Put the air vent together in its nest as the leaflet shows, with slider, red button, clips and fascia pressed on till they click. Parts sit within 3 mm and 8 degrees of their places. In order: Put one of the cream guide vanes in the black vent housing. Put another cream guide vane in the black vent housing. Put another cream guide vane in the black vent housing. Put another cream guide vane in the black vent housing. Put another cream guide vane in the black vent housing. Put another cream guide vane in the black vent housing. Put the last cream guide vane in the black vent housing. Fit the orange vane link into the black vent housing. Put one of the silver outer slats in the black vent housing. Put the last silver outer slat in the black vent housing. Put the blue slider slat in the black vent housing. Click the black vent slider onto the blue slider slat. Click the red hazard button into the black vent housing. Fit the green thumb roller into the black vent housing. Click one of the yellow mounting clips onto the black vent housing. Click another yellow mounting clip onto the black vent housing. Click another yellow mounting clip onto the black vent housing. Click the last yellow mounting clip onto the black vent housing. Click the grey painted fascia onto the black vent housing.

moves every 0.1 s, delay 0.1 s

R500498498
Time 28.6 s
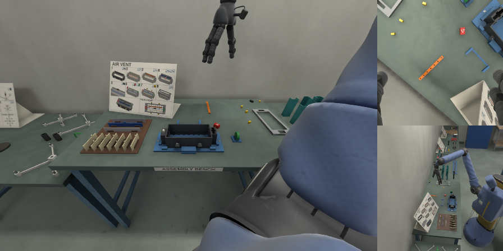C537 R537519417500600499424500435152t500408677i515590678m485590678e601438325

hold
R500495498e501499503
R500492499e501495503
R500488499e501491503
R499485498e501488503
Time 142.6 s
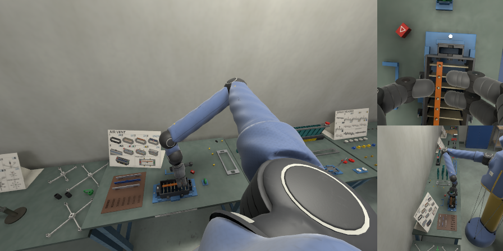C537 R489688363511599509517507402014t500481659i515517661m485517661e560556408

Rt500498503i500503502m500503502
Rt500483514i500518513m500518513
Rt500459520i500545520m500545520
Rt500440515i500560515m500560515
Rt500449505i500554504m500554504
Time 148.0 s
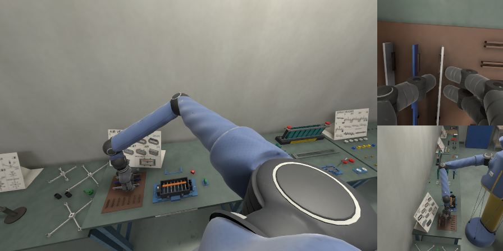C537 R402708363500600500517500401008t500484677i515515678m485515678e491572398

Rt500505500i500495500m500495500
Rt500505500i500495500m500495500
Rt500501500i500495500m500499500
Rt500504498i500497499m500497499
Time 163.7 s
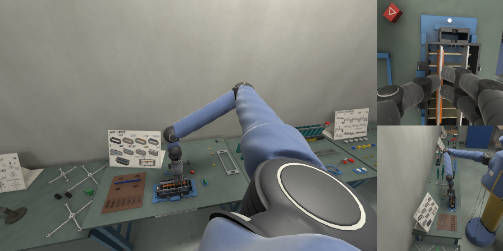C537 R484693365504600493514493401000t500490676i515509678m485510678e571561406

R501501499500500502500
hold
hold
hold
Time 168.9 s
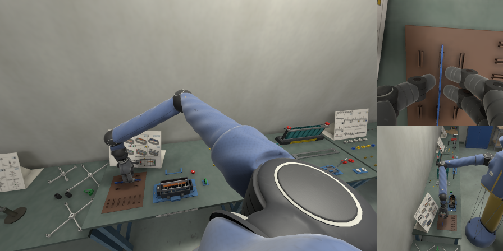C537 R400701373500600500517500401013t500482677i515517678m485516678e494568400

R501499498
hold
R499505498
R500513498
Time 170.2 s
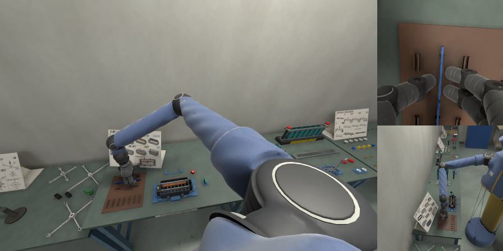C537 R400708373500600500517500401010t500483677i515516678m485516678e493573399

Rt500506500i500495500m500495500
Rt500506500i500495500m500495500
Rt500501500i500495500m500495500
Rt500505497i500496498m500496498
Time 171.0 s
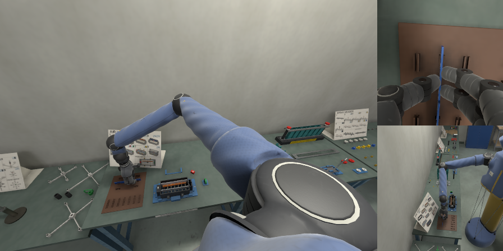C537 R400709373500600500517500401000t500490676i515510677m485510678e493573399

R501494498
R504483498
R512474497
R531471494499501499500e527482511
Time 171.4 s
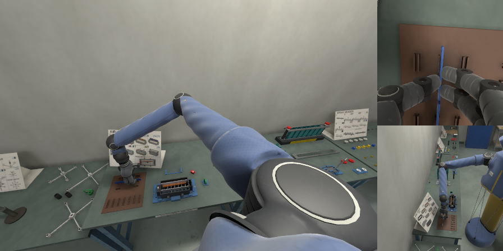C537 R401704373500600501517501401000t500490676i515510677m485510677e497570401

R548474491e541483514
R559477490499500499500e548485514
R562481489
R562484489498500498500
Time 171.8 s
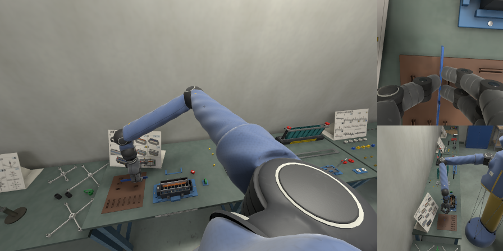C537 R421694370500600500516500401000t500490676i515510677m485510677e516563407

R563487488
R563488489498500498500e554492505
R564489489
R564490488498500498500
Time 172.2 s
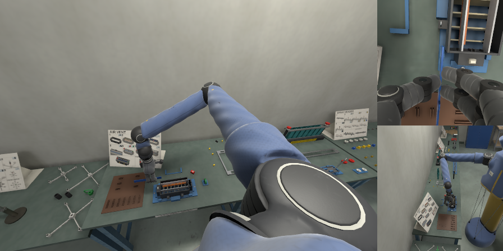C537 R448689366501600498516498401000t500490676i515510677m485510677e539559409

R565492488
R564495489499500498500e559496495
R559500489499500498500
R545506491499500498500
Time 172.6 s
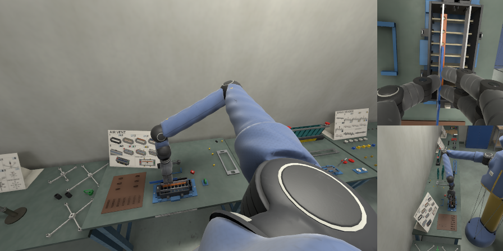C537 R475687361503600497516496401000t500490676i515510677m485510677e563558407

R529509494499500498500
R513506497
R503502498
hold
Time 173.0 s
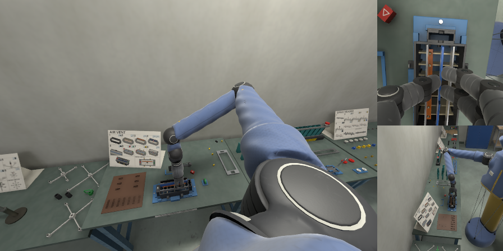C537 R485690360504600496516495401000t500490676i515510677m485510677e569560406

hold
R500500499
R500503500
R499504500
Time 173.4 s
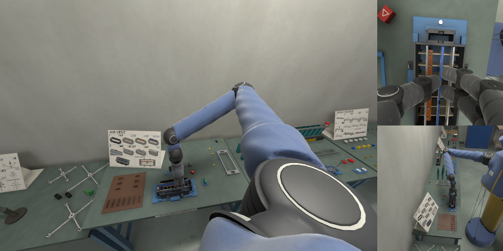C537 R485690360504600496516495401000t500490676i515510677m485510677e570561406

R499503499
R499502498
hold
R499500498
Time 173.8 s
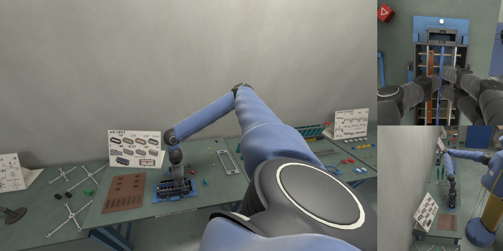C537 R485692360504600496516495401000t500490676i515510677m485510677e569562406

hold
R499500498499500501500
R500501498499500502500
R501501499500500503500
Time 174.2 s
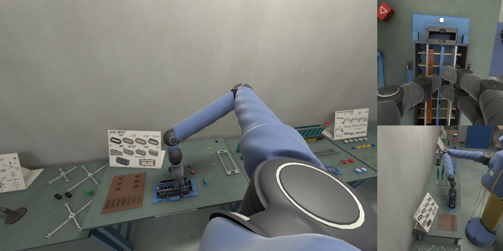C537 R485693360504600495516494402000t500490676i515510677m485510677e570562406

R501501499
R501500499500500501500
hold
hold
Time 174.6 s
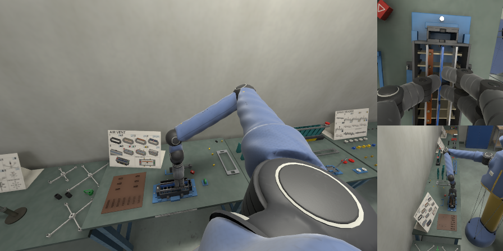C537 R485694360501600495516495402000t500490676i515510677m485510677e572563405

hold
R500499498
R500500498
R500502498500499501500
R500502498
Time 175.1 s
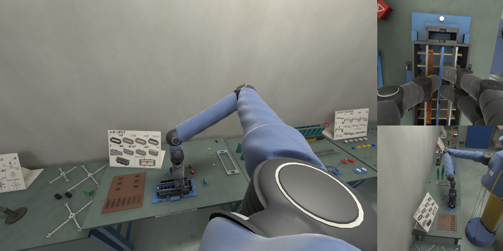C537 R485694360501600495517495402000t500490676i515510677m485510677e573563405

R500502498
hold
hold
R500499499
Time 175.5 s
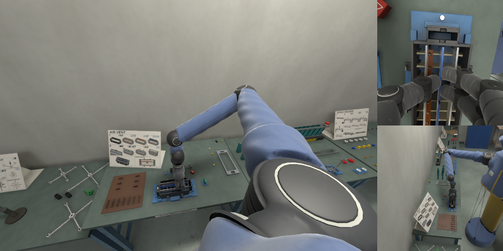C537 R485695360500600495517495402000t500490676i515510677m485510677e573564405

hold
hold
hold
Rt500512495i500490496m500489496
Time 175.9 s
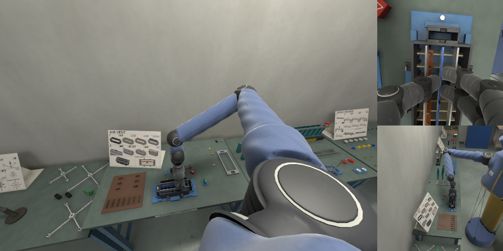C537 R485695360500600495517495402000t500490676i515510677m485510677e573564405

Rt500505498i500496498m500496498
Rt500499500i500501500m500501500
Rt500498500i500502500m500502500
Rt500496500i500503500m500503500
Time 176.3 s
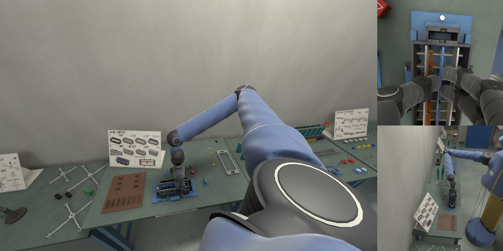C537 R485695360500600495517495402000t500489676i515511677m485511678e573564405

Rt500495500i500504500m500504500
Ri500504500m500504500
Rt500494501i500505501m500505501
Ri500505501m500505501
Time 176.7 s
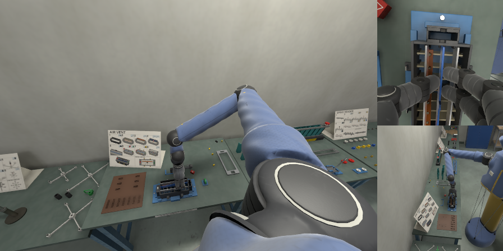C537 R485695360500600494517495402002t500488674i515513676m485513677e573564405

R500499498t500493502i500505501m500505501
Rt500492502i500506501m500505501
R500498498t500492503i500506502m500506502
R500497499t500492503m500506502
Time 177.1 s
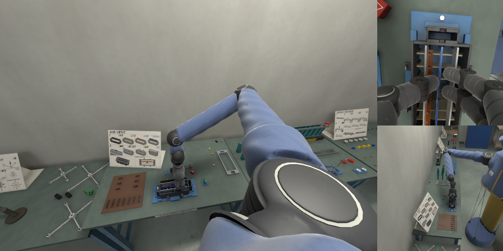C537 R485695360500600494517495402006t500486674i515515676m485514677e574564405

R500492499
R500486499t500493503i500504502
R499483498503500500500i500499500m500499500e502490501
R499484498506500500500t500501500e496490502
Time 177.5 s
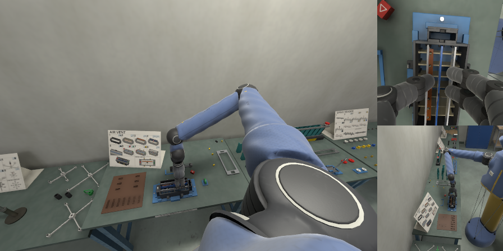C537 R485690360500600496517496402017t500479678i515519679m485519678e574561405

R500490497t500503499
R499495498
Ri500499500
R500499499
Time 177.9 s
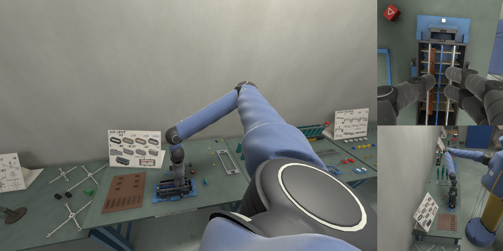C537 R485687360500600500517500402013t500482677i515517678m485517678e572559406

hold
hold
Rt500497501i500503501m500502501
Rt500481506i500519506m500518506
Rt500457507i500545506m500542506
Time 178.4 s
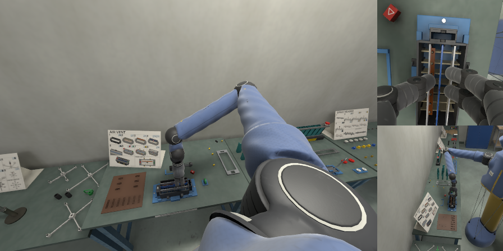C537 R485687360500600500517500402022t500477679i515521680m485521680e572559406

Rt500438501i500556502m500559502
Rt500448495i500554495m500551496
Ri500536493m500536493
Rt500483495
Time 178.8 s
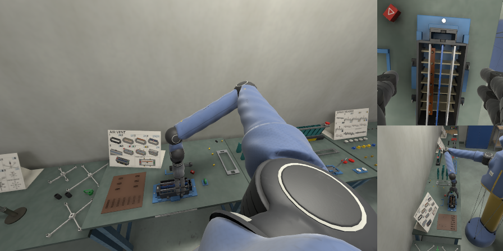C537 R485687360500600500517500402146t500415679i515584681m485582681e572559406

Rm500509497
Ri500502499
Rt500496497i500502498m500500499
Rt500495497i500487504m500486504
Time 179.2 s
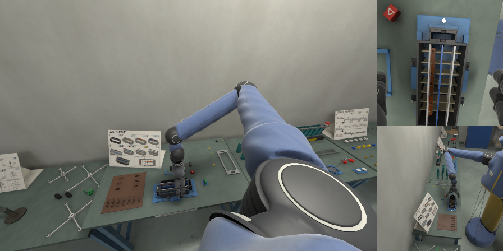C537 R485687360500600500517500402152t500406677i515591678m485590678e572559406

Rt500517507
Rt500516507i500486504m500486504
Rt500517507i500486503m500486503
Rt500517505i500486503m500486503
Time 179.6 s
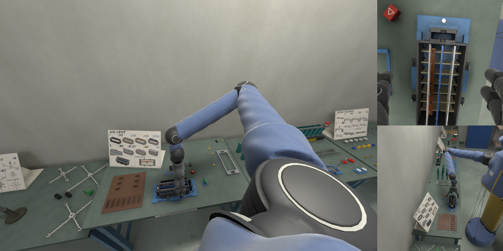C537 R485687360500600500517500402132t500419682i515575682m485573683e572559406

Rt500515504i500486502m500486502
Rt500513503i500486502m500486502
Rt500509501i500486501m500486501
Rt500507501i500486501m500486501
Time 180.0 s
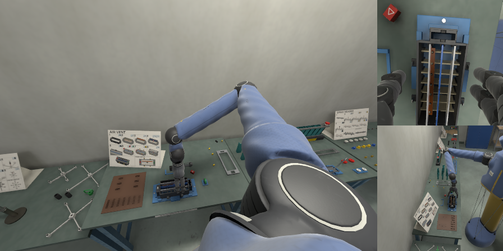C537 R485687360500600500517500402099t500436686i515558685m485556685e572559406

Rt500507500i500486500m500486500
Rt500507501i500486500m500486500
Rt500507500i500486499m500486499
R504496504500502500500t500474490i500528493m500530493
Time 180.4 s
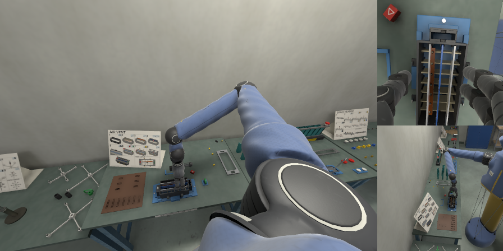C537 R485687360500600500517500402074t500444687i515541685m485539685e572559406

R513492516500505500500t500477490i500524493m500528493
R523490530501508500500t500489491i500518494m500521493
R532493542501511500500t500511496i500500497m500501496e555492483
R536498549500513500500t500520499i500491499m500492499e556493480
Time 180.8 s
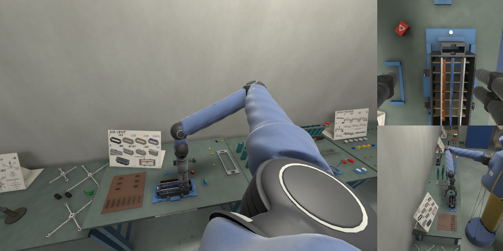C537 R494685372500600500507500400110t500429677i515562679m485563678e588557401

R538502551500514500500t500518500i500489500m500488500e551497478
R537506551501514500500t500511500i500489500m500488500e547500479
R536507550501513500500t500504499i500488495m500488498
R536507550501513500500t500502499i500488490m500488491
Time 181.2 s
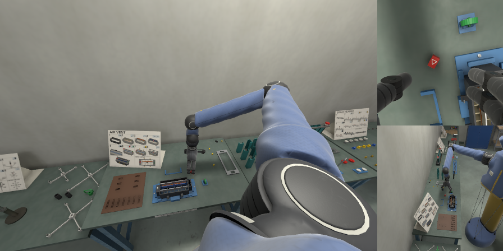C537 R509688394500600500487500401080t500446677i515548677m485550678e606556393

R537507550501513500500t500504500i500488485m500488487
R537507550501513499500t500510493i500488486m500488484
R537508549501514499500t500512489i500489491m500489490e516501490
R537508550501514500500t500512486i500490496m500489495e514499491
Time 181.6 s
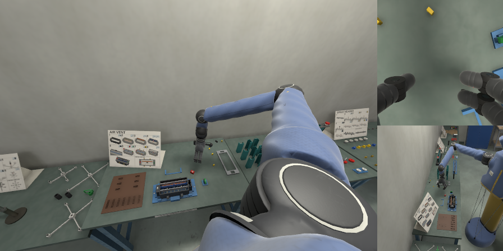C537 R524692416500600499468499405054t500456671i515532661m485533661e616557387

R537507550501513500500t500512488i500489499m500490499e509500494
R537507549501513500500t500509493i500489500m500488500e506502496
R536507550502513500500t500507496i500495500m500495500e503503498
R537507551502513499500t500505499i500496500m500495500e498503501
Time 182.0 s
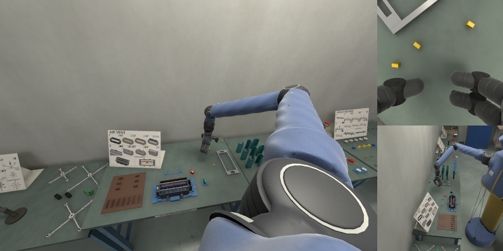C537 R540695438500600499450499413030t500469659i515521660m485521660e619557385

R537507550501513499500t500505500e493502504
R537508549501514500500t500504500
R537508550501514500500t500507500
R536509549501513499500t500506500
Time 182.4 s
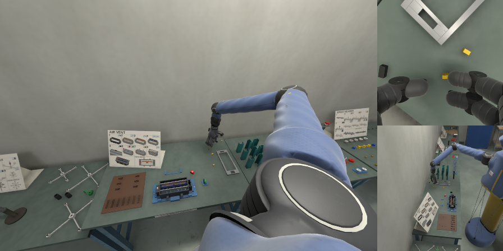C537 R556700460499600499434499425022t500474659i515519660m485519660e616558386

R534511548502512499500t500505500
R529514541502511499500t500501499i500498499m500498499
R519516526502507499500t500502500i500499500m500499500e476511514
R509514512501504499500t500502499i500498499m500498499
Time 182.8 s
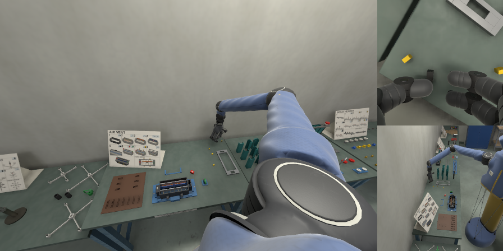C537 R568706476500600499423499436017t500479658i515518660m485518660e608562391

R502506503t500501500i500501500m500501500
Rm500501500
Ri500501501
hold
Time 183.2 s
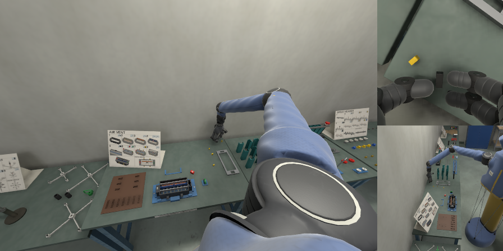C537 R569708478500600500422500437016t500480658i515519660m485519660e607563392

hold
R499506502
R498513505501501500500
R498514503
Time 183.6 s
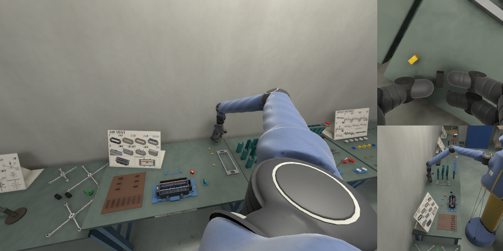C537 R568712479500600500422500437017t500480658i515519660m485519660e604565393

R500510500
hold
hold
R500497498
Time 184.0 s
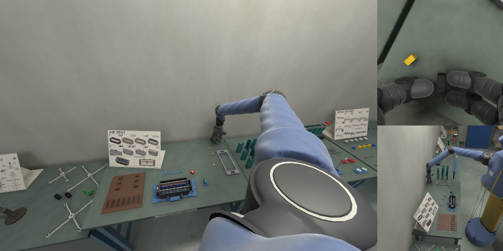C537 R568715479501600500422501438017t500480658i515519660m485519660e603566393

hold
Rt500504500i500496500m500496500
Rt500505500i500495500m500495500
Ri500495500
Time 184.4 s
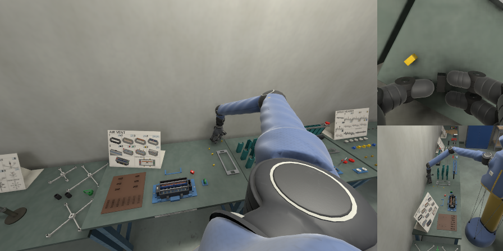C537 R568715479500600501422501438011t500483658i515516660m485516660e603566393

Rt500504500i500495500m500495500
Ri500495500m500495500
Rt500503500i500495500m500495500
Rt500501499i500498499m500499499
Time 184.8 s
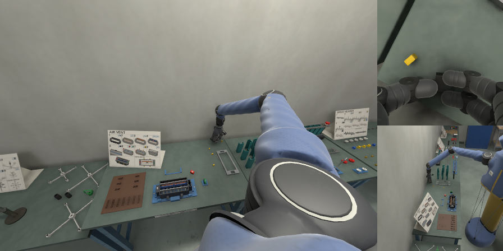C537 R568714479500600501422501438005t500485659i515512661m485512661e603566393

Rt500505496i500495496m500496497
Rt500510493i500492494m500492495
Rt500511493i500491494m500491495
Rt500512493i500489494m500490495
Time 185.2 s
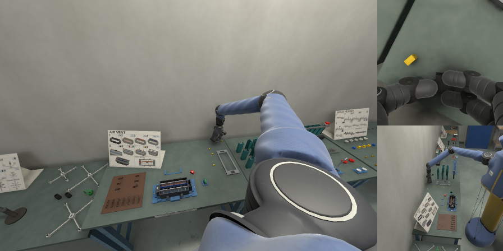C537 R568715479500600501422501438005t500485659i515512660m485512660e603566393

hold
hold
R496488493500499500500
R490477485500497500500
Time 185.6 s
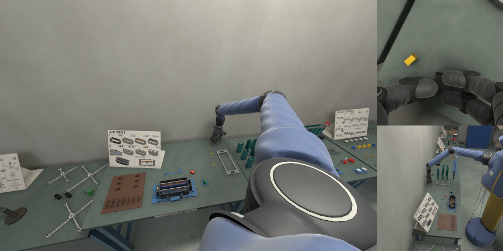C537 R568713478501600500422501437005t500485659i515512660m485512660e604565393

R479473471500494500500
R469476459500490500500
R463480452500488500500e513489493
R462485450499488500500
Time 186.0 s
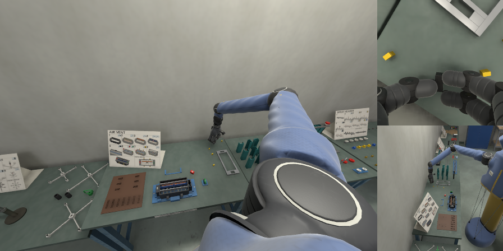C537 R556704464501600502431502428005t500485659i515512660m485512660e613560388

R460488450499488500500
R461490450499487500500
R462491449499487500500
R462491449499487500500e497499502
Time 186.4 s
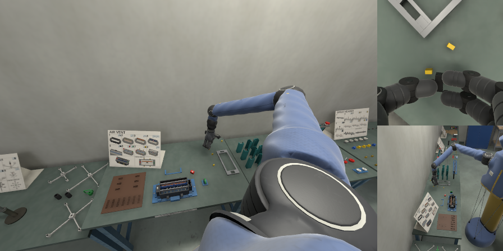C537 R540699443501600502445502416005t500485659i515512660m485512660e617558386

R461490449499487500500e494497504
R460490448499487500500e491498506
R461490449499488500500e488498508
R461490449500488500500
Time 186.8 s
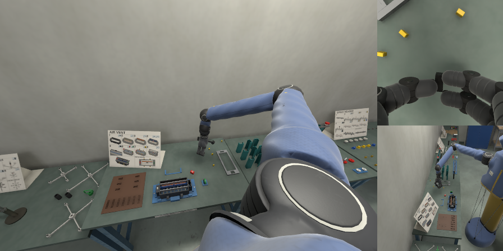C537 R524696422501600502461502408005t500485659i515512660m485512660e613557389

R461490450500487500500
R461491448499487500500
R461491449499488500500e474501514
R461490449500488500500e469498516
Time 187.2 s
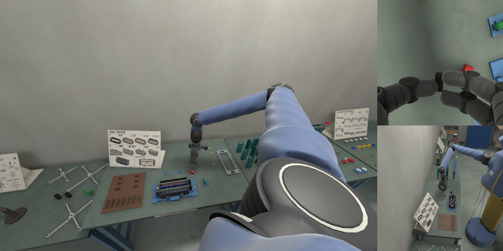C537 R508692401500600503479503402005t500485659i515512660m485512660e604558394

R461490449500487500500
R461490449499487500500t500513491i500490495m500491495
R461490450499488500500
R462493449500488500500e452503516
